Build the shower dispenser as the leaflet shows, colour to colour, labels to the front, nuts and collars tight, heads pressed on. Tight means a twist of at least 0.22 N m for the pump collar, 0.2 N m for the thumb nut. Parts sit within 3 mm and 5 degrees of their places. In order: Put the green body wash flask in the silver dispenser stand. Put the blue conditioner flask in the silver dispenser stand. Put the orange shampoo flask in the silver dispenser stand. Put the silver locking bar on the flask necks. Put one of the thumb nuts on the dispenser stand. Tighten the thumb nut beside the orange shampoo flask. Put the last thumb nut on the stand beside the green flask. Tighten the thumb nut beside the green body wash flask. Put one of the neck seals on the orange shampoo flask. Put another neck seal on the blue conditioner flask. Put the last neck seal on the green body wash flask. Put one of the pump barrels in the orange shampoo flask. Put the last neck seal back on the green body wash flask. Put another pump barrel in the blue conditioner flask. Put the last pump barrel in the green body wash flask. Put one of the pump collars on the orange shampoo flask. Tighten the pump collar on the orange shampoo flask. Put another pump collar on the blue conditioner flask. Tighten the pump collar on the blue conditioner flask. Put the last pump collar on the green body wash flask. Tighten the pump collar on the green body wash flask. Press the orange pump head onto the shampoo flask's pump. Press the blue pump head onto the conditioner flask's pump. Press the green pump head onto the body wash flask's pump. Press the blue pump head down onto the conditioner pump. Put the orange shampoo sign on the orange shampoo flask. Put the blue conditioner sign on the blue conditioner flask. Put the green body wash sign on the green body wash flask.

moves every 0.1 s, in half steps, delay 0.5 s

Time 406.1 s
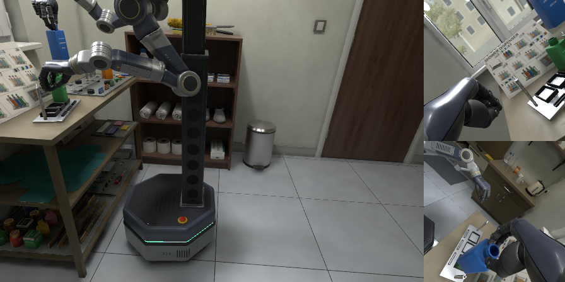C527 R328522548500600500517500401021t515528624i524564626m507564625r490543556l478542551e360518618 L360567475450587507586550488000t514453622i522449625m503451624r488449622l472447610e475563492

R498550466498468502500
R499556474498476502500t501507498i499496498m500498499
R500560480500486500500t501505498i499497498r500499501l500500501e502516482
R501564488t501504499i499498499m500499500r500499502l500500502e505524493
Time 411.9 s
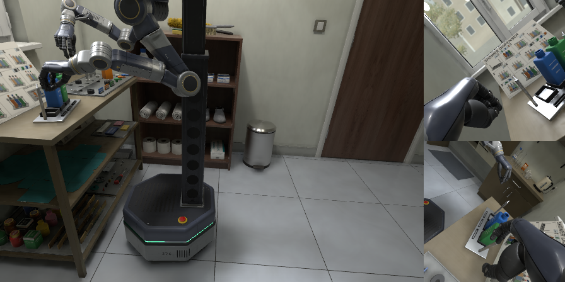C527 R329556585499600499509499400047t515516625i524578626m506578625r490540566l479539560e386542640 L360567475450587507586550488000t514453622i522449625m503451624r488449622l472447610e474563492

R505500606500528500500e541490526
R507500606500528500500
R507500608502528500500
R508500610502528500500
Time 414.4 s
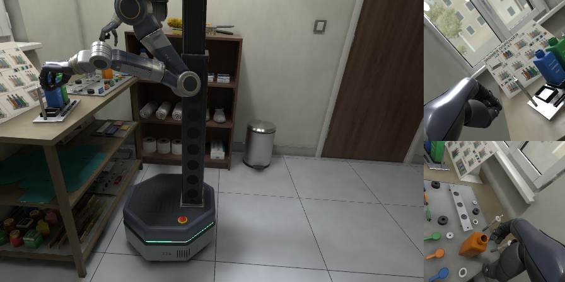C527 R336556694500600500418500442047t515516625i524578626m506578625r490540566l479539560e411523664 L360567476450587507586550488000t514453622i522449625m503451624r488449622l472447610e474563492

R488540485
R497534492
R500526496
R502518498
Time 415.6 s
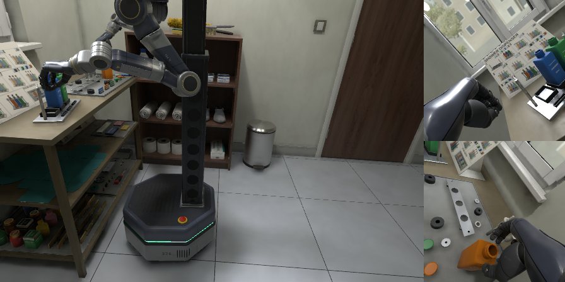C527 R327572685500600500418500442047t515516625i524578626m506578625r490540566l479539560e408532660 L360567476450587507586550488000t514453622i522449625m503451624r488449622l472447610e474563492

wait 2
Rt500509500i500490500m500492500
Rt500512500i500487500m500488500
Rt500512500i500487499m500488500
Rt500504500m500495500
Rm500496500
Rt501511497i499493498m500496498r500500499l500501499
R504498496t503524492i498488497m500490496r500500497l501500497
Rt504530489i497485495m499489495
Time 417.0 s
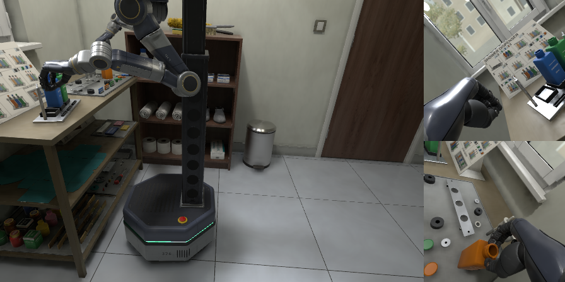C527 R327572685500600500418500442021t515528624i524565625m506563624r490540565l479539559e408532660 L360567476450587507586550488000t514453622i522449625m503451624r488449622l472447610e474563492

Rt502517495i499488497m501494498r500500497l500500498
R502486498t502513496i499490497m501496498l500500498
R500464496t501509498i499492498m500498499r500501498l500501498
R501442488t501506499i498494499m500499500e505478512
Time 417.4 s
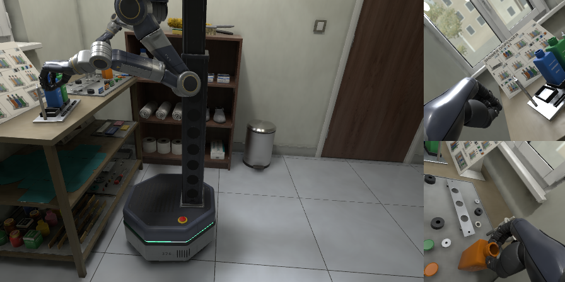C527 R328572685500600500418500442019t515529624i523565626m505562624r490540561l479539555e408532659 L360567476450587507586550488000t514453622i522449625m503451624r488449622l472447610e474563492

R501426472500502500500i498494498
R503420453500506500500r499501499l500501499
R505422431498508500500i499494498r499502499
R505434413498510500500t502508498l500501500
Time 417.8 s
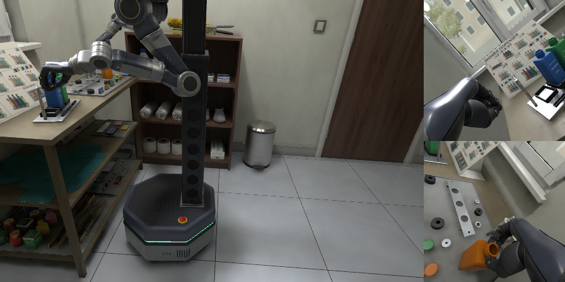C527 R327570685500600500418500442020t515529624i525564626m506562624r491540558l479539553e408531660 L360567476450587507586550488000t514453622i522449625m503451624r488449622l472447610e474563492

R504448403500512500500t502509498i499493499m500498499l500501500e516512498
R501458397500512500500t502511497i499493498e510512497
R501466393498512500500t502512497i499492498m500497499r500501499e499512494
R503474391498512500500t502511497l500500499e493512493
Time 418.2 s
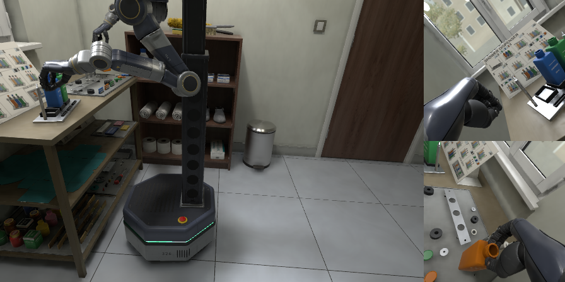C527 R327554677500600500417500445021t514527624i524564626m506563625r490541557l479540552e411530662 L360567476450587506586550488000t514453622i522449625m503451624r488449622l472447610e474563492

R503478391500514500500e489510493
R503478391500514500500e477504492
R501476391498512500500e467496491
R501476391498512500500e461488492
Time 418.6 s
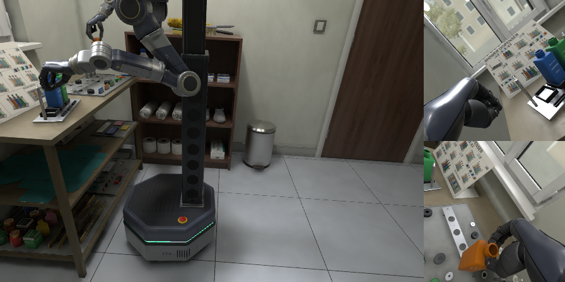C527 R327543656499600501412500452020t515528624i524564626m506562625r490542557l478542552e413533661 L360567476450587507586550488000t514453622i522449625m503451624r488449622l472447610e474563492

R503474391498512498500
R505474391498512498500
R505474391500512500500
R505476391500512500500e429462477
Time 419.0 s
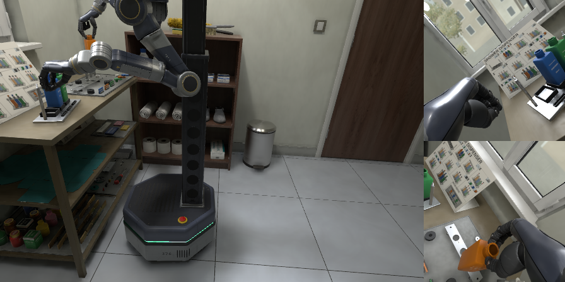C527 R328538632499600501408500461020t515528624i524564626m506562625r490543556l478542551e409534659 L360567476450587506586550488000t514453622i522449625m503451624r488449622l472447610e474563492

R505476391498512500500
R505476393500512500500
R501476393500512500500
R501476391498512500500e421446442
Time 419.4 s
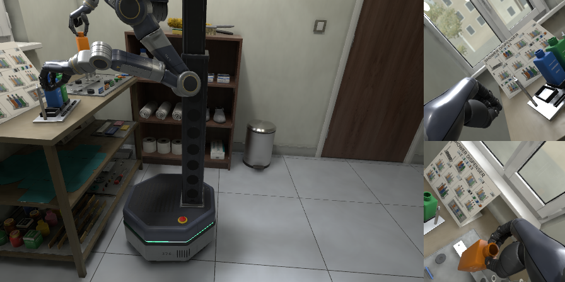C527 R328533608500600500405500470020t515528624i524564626m506562625r490543556l478542551e396529656 L360567476450587507586550488000t514453622i522449625m503451624r488449622l472447610e474563492

R503476391498512500500e429424439
R503478393500512502500e434424429
R503484393500512502500e441422422
R503490391498514500500e449438413 Le498502498
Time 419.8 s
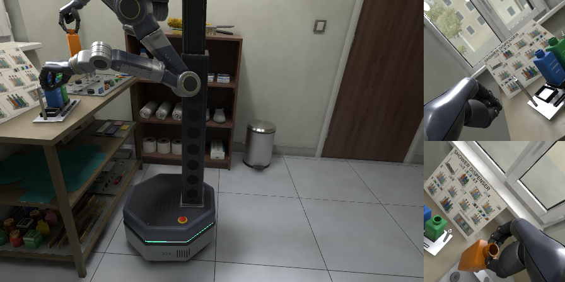C527 R328528585500600500402500479020t515528624i524564626m506562625r490543556l478542551e379520647 L360567476450587506586550488000t514453622i522449625m503451624r488449622l472447610e474563492

R503496391498514500500e455458402
R503506391500512500500t501509498 Le500498498
R505514393500512500500
R505526399498512500500
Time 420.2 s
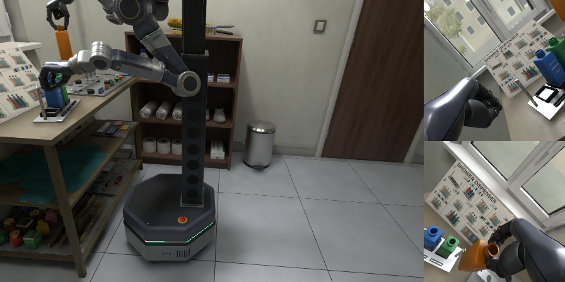C527 R328524561500600500401500488020t515528624i524564626m506562625r490543556l478542551e364503632 L360567475450587507586550488000t514453622i522449625m503451624r488449622l472447610e474564492

R504542405498512502500
R502560419500510502500
R501578436500506500500e501532438
R503588455500504500500e502536464
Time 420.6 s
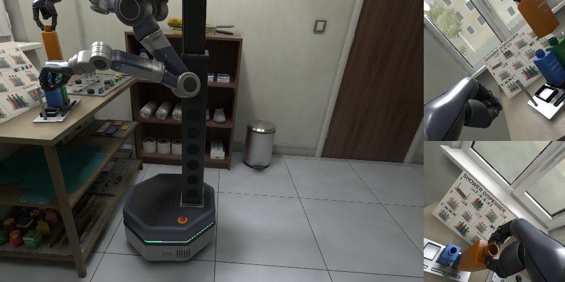C527 R328524536500600500400500498020t515528624i524564626m506562625r490543556l478542551e356496609 L360567475450587506586550488000t514453622i522449625m503451624r488449622l472447610e475563492

R500610484t500516496i499493498m500499502
R497576490t502518495i498490497m500495498
R502548496t502515496i498491497
R506526497t502510498i498493498m500496498
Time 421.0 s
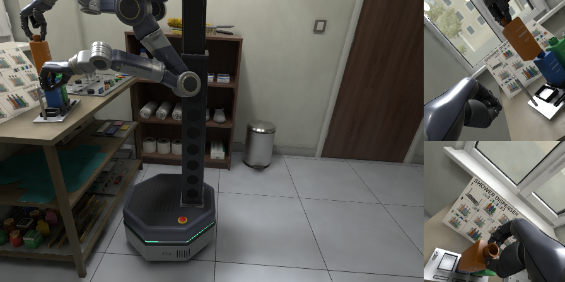C527 R328533516499600499400499506020t515527624i524563626m506561623r490543556l478542551e354500589 L360567475450587507586550488000t514453622i522449625m503451624r488449622l472447610e475563492

R506510499t502507499i499494499m500498499
Ri499494498
hold
Rt502507498l501500501
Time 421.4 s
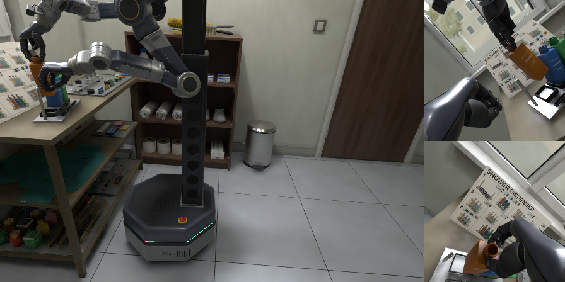C527 R328552511500600500400500508020t515527624i524564626m506561624r490543556l478542551e355509587 L359568475451587507586550488000t514453622i522449625m503451624r488449622l472447610e474563492

Rm500499499r500500501
hold
R502498504t501509498m499498499
Rt502513497i499492498m499496498
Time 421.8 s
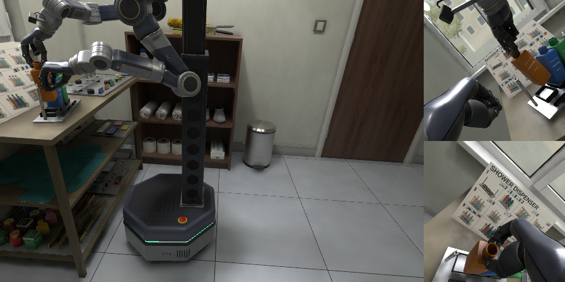C527 R329555510500600500400500507021t516526625i524563626m506561624r490543556l478542551e355510587 L360567475450587507586550488000t514453622i522449625m503451624r488449622l472447610e475563492

Rt502514497m500495498r500500499
Rt502514497i498491498
R502498502l500500499
Rt501512497
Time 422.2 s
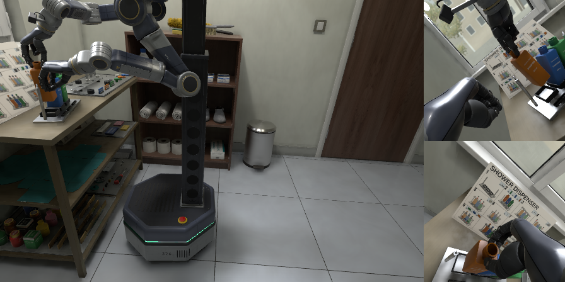C527 R329555510500600500400500507021t516526624i524564625m506561623r490543557l478542551e355510587 L360567475450587507586550488000t514453622i522449625m503451624r488449622l472447610e475563492

R502506504496500500500t501510498i499492498m500496499
R503512506490500501500t501509498m500497499
R503516508488498501500i499493498
R503516506490498503500t500508498i499495498m500499499e501512524
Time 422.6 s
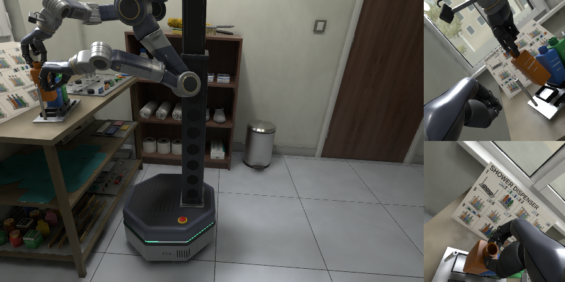C527 R329555510500600500400500507020t517527624i524564626m506560623r490543556l478542551e355510587 L360567475450587507586550488000t514453622i522449625m503451624r488449622l472447610e475563492

R503516506490500503500t500507498l500500501e501508524
R505516506490498501500t500507499m500499500r500500501e503516524
R505516506490498501500t501508498i499494498m500498499e504522522
R503514506490500501500t501511498i499493498m499496499e504518522
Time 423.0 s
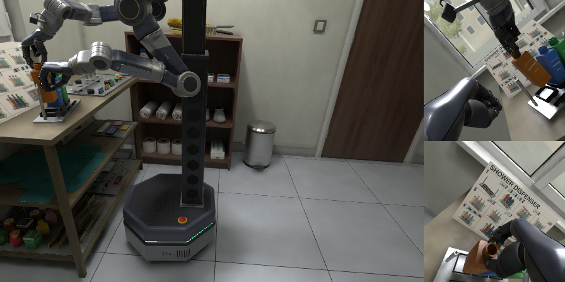C527 R329557511500600496400500507020t517526625i524563626m506560623r490543556l478542551e355513591 L360567475450587507586550488000t514453622i522449625m503451624r488449622l472447610e475563492

R500510504492500501500m499496498r500500499
hold
R502500502500500500500l501500499
hold
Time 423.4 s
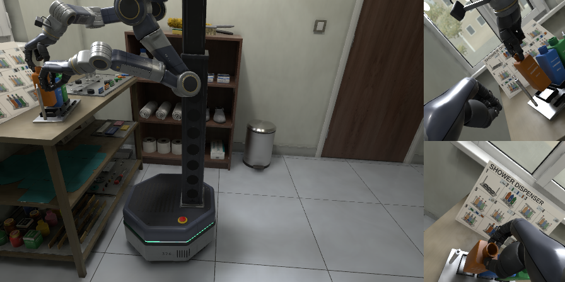C527 R329561512498599488400499506021t516526625i524564626m506560623r490543556l478542551e356516595 L360567475450587507586550488000t514453622i522449625m503451624r488449622l472447610e475563492

hold
Rt501509498m500498499
R502504500i499494499
R504516500500498496500
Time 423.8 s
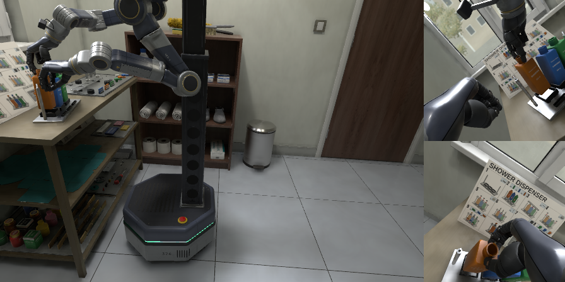C527 R329563512498599484400499506020t516526625i524563625m505560623r490543556l478542552e356518597 L360567475450587507586550488000t514453622i522449625m503451624r488449622l472447610e475563492

R504526500
R502524502t501508498
R502522502500500500500m501499499
R502520502t501507499m501499500l500500501
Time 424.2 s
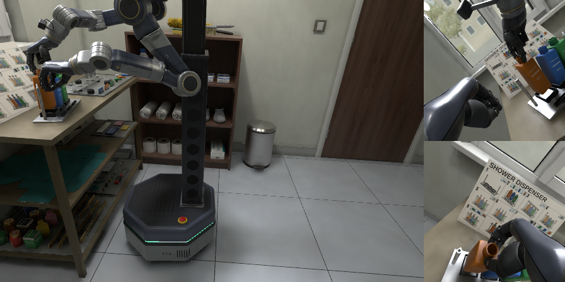C527 R329563512498599484400499506020t516526625i524564625m505560623r490543556l478542551e356518597 L360567475450587507586550488000t514453622i522449625m503451624r488449622l472447610e475563492

R502514500i499495499r500500501
hold
Rt501508498
Rt500506498i499495498
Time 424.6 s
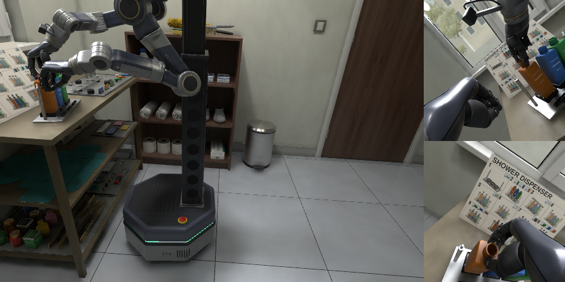C527 R329568512500599484400501505020t516526625i524564626m505560623r490543556l478542551e357521597 L360567475450587507586550488000t514453622i522449625m503451624r488449622l472447610e475563492

Ri499496499m499500500r500500501l501500501
Rt500505499l501499501
R502500502t501508498i499494498m500498499
Rt501510498i498492498m500496498
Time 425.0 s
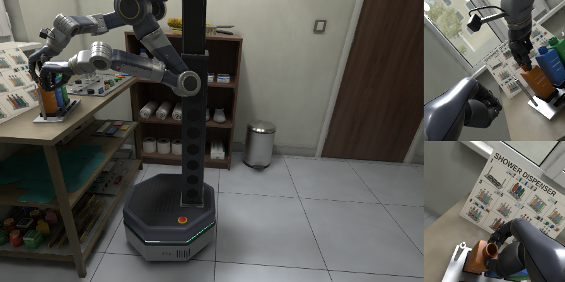C527 R329571511500599484400501505021t517526625i524564626m506561623r490543557l478541552e357522597 L360567475450587507586550488000t514453622i522449625m503451624r488449622l472447610e475563492

R502500500t501511498r499500499l500501499
R502500500t501512498
Rm500496498r500501498
Rt501511498l500500499
Rt501508498i499494498m500497499r500500499
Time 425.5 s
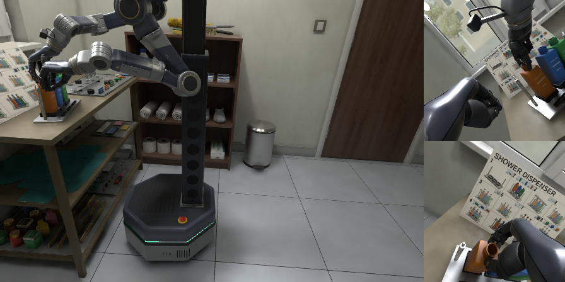C527 R329571512500599484400501505020t516526624i524564626m506560623r490543558l479541553e357522597 L360567475450587507586550488000t514453622i522449625m503451624r488449622l472447610e475563492

Rt500503500i500498500m500499500r500499500
Rt500499500i500501500m500501500r499499501l500500501
Rt500498500i500502500m500502500
Rt500497500i500503500m500504500
Rt500496499i500504499m500505500
R502498502t500490499i500513499m500513501r501498503l500500501
Rt499484500i500518500m500519502r501497504l501497503
Rt499488500i500515500m500517502r500499506l501499503
